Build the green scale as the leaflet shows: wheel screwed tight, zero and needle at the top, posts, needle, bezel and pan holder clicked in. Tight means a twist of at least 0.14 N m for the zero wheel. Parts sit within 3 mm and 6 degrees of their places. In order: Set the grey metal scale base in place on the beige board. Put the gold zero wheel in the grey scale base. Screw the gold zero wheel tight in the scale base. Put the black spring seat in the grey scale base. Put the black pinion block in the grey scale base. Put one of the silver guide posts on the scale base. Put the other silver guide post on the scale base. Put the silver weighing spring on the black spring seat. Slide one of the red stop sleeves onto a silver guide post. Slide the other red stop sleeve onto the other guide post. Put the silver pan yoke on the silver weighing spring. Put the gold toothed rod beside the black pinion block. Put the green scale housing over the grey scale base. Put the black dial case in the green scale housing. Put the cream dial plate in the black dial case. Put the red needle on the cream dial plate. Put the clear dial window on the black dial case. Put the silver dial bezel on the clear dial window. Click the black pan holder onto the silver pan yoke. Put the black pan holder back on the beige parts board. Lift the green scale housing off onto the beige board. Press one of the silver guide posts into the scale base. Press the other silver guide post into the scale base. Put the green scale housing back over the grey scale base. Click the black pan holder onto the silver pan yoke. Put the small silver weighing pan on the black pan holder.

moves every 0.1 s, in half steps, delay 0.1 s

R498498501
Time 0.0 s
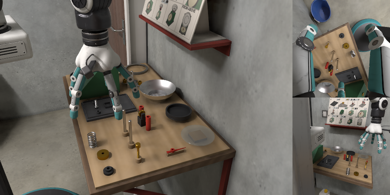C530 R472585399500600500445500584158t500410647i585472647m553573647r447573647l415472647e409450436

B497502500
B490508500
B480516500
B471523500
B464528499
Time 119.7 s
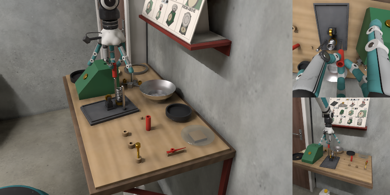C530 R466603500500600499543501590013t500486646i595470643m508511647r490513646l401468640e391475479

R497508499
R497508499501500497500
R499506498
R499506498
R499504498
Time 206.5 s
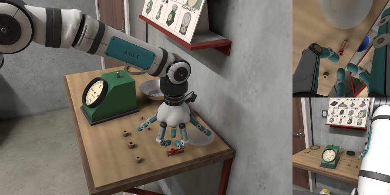C530 R521635417501600501483501402026t500479633i611464631m513517633r487517632l387463629e432533383

R499500498500504500500
hold
R499498498500500500500
hold
R497502499
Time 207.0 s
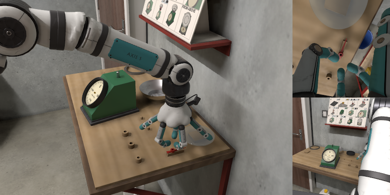C530 R521636417500600500475500403026t500479633i611464631m513517633r487517632l387463629e433534383

R497516499
R498530501500502500500
R498536501
R497532499
R499518498
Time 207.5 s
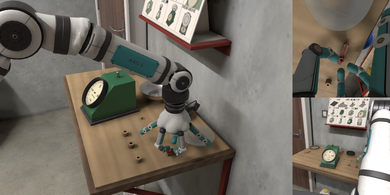C530 R521641417500600500474500403026t500479633i611464631m513517633r487517632l387463629e435535384

R499504498
hold
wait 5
Rt500504500i502500498m498497500r502498501
R498500496t500505500m497496500r503497501
Rt500505500m497496500r503496500
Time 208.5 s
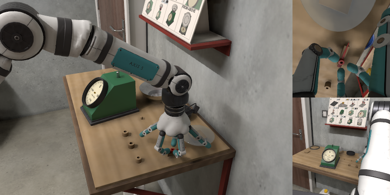C530 R521644417500600500474500403025t500480633i611464631m513517633r487516632l387463629e435536384

Rt500505500i502499498m497496500r503496500
Rt500505500m497496500r503495500
Rt500505500m497496500r503496500
Rt500505500m497496500r504495500
Rt500505500m497496500r504495500
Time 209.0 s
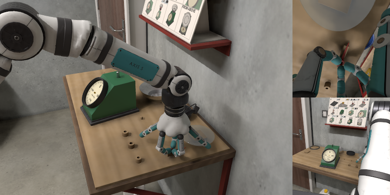C530 R521644417500600500474500403010t500488633i611464631m508511633r492511633l387463629e435536384

Rt500501499m499499499r501499499
Rt500504496i500500499m498497496r502497496l502501502
Rt500506494i497501502m496495494r504495494l505502505
Rt500508493i494502505m495494494r505494494l506502505
Ri494502505m496494495l506502505
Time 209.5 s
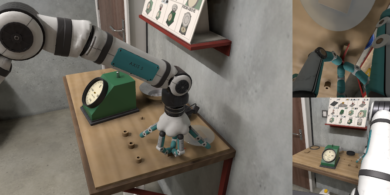C530 R521644417500600500474500403008t500489633i609465633m507510633r492510634l389464631e435536384

Rt500507494i496501503l506502505
R497496499i498501502l506502505
R496484500499496498500i499500501l506502505
R494470501499488498500
R485468505501468497500
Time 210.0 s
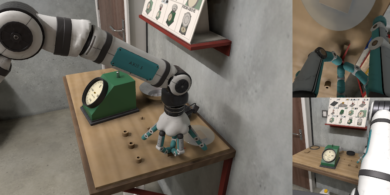C530 R520643417500600500475500403008t500489633i600468640m507511633r492510634l398467639e435535384

R475470512502450495500
R468472516501440493500
R466474517500436491500
R466478517500434491500
R468478516500434491500
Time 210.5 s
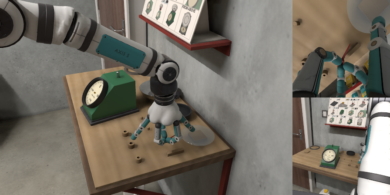C530 R514636421506600502521500402008t500489633i599468640m507511633r492510634l400468640e426528383

R466478517497434490500
R464478518497434490500
R464480518496436491500
R465480519495436489500
R465482519495434489500
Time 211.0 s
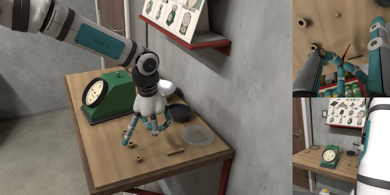C530 R505630426513599505574494433008t500489633i599468640m507511633r492509634l400468640e416522382

R463482520492434488500
R463482520492436488500
R461482521492436488500
R461482521490436489500
R461482524489436487500
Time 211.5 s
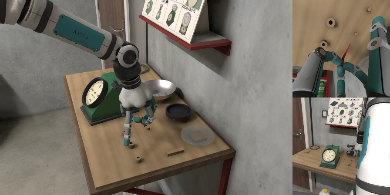C530 R496626432520598508597481489008t500489633i599468640m507511633r492509633l400468640e406517380

R462484523488436486500
R462484523488436486500
R461484524488438486500
R461484524487438487500
R461486526484436486500
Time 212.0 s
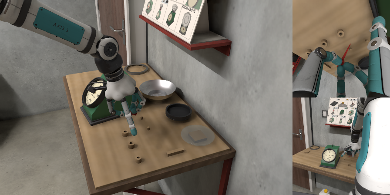C530 R485621439528595511582470548008t500489633i599468640m507511633r492509633l400468640e397514377

R461488526484438486500
R461486526486438485500
R462486523483438484500
R462486523483438484500
R463490525482440482500
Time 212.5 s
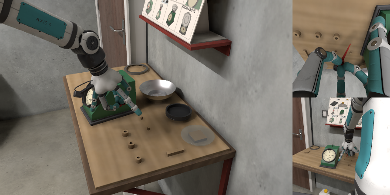C530 R475618447534593515535473589008t500489633i599468640m507511633r492509633l400468640e390512375

R463488525480440483500
R463490525480440483500
R465490524480440481500
R467492523480440481500
R469494522478442482500
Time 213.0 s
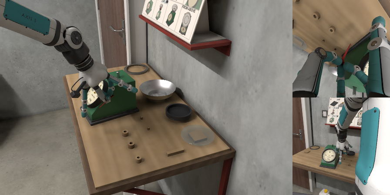C530 R465615455540590519477490597008t500489633i599468640m507511633r492509633l400468640e385511373

R469494522477442480500
R469494522476442478500
R470494521476442478500
R472496520476442478500m497493495r506495494
R474496520474444479500
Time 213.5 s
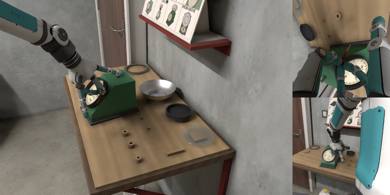C530 R457614462546586522430520568008t500489633i599468640m507511633r492509633l400468640e382510372

R478498518473446477500
R479500517473444477500
R479502517471444478500
R481502516471446477500
R483504515472446476500
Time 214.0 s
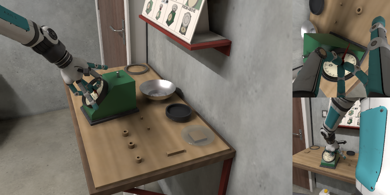C530 R451614467550582526414548516008t500489633i599468640m508510633r493510633l400468640e381510372

R485504514472446476500
R487506513470448475500
R488506512467448474500
R488508512467450474500
R490510512469450473500
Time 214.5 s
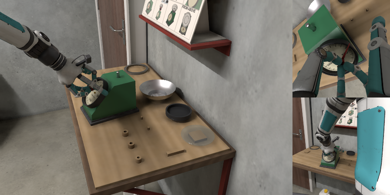C530 R447616472556578529434563459008t500489633i599468640m508510633r493510633l400468640e381511375

R494510510467450474500
R495510509467450474500
R495512509467452474500
R497514508467456474500
R501512506474464479500
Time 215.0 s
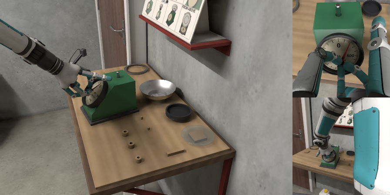C530 R445619476560573532479553418008t500489633i599468640m508510633r493509633l400468640e382511379

R504510504482474486500
R503504501492488493500
R501500497498496496500
hold
hold
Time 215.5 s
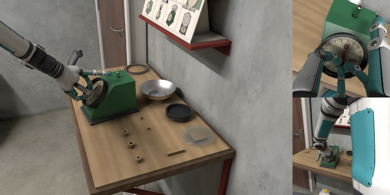C530 R446621477562571534503541409008t500489633i599468640m508510633r493509633l400468640e383512381

hold
hold
R502498499499498498500
R502500499496494496500
R504502500496494496500
R504502500498494496500
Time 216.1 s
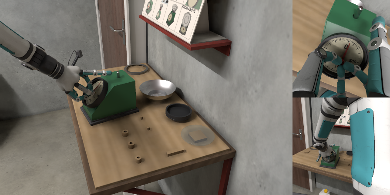C530 R446622477563570534506539408008t500489633i599468640m508510633r493509633l400468640e383512382

R507504501498496496500r505496496
R507506501
R507506501
R504506500
R504504500
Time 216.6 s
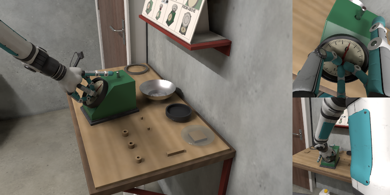C530 R448623478563569535509538408008t500489633i599468640m508510633r493510633l400468640e384513384

hold
hold
R504504500t500504497i501500500m498497498r503498498
Rt500501500m500499500r500499500
Rt500499500m500501500r500501500
Rm501501500r499501500
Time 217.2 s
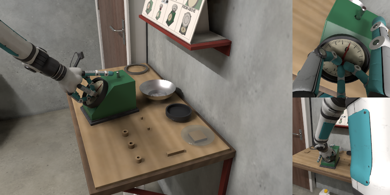C530 R448623478563569535509538408008t500489633i599468640m508510633r493509633l400468640e384513384

Rt500498500i499500501m501502500r499502500
Ri500500501
Rt500493501i500499500m503505501r496505501l499500499
R499498498t500489500i507498495m505507500r495507500l493498495
R489486492t500488500i509497493m506508500r492511501l490497492
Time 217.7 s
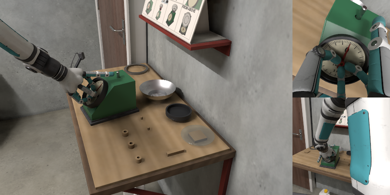C530 R449624479563569535509538408016t500484633i600467640m510513633r491512632l400468640e384513384

R482470482501502502500t500490500i506498495m506509500r491513500
R492454466504512503500t500491500i504499496m506509500r493510500l493497494
R510444453506524504500t500491503i505498495m507510504r494508503l495498496
R532440442509534509500t500491506i507498494m507510509r495508508
R548440434509542513500t500489511m506509511r496506509
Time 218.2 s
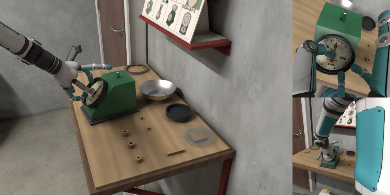C530 R448614471565570529496542409049t500468635i608465633m519527635r480527634l388464630e381511375

R561448430506548517500t500489511m507509510r496506509l498499498
R567462429505552520500t500489507m506509506r493509507
R575476430504554522500t500489503m507509503r492510505
R582486431502554526500t500489500m507509500r492511502l499500499
R585500433503554530500t500489500m507509500r493510501
